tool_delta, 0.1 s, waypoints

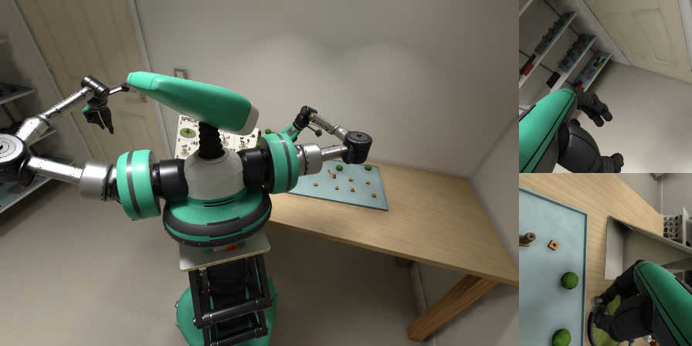R 164 697 1064, -3 90 44, -80 25 -55, 1, tips 15 36 124, 16 59 125, 7 45 62, -10 42 57, -22 42 51. L -599 504 879, -1 100 0, 75 0 -66, 45, tips 15 -16 124, 24 -76 125, 6 -77 125, -10 -40 66, -21 -39 59. Base. Camera 835, 2 63 77, 100 -3 0

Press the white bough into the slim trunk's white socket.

R402507505477502484499t502511496i501490496m500500500r500502499l500500500 L499500500500501499501t500500500i500500500r500500500l500500500 B500500500
